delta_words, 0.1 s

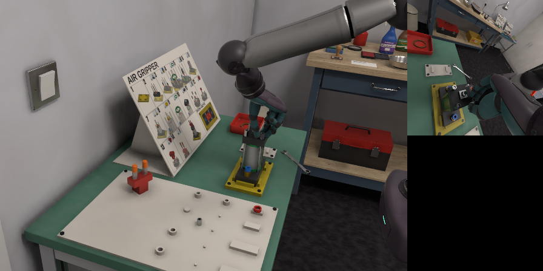R 178 437 891, -1 100 0, 90 0 43, 12, tips 14 33 124, 24 60 125, 7 59 125, -10 43 56, -22 42 51. Base. Camera 588, 3 46 89, 100 -6 0

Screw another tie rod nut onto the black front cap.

R up 2 ccw 2 close 1t500500500i500500500m500499500r500500500l501499501
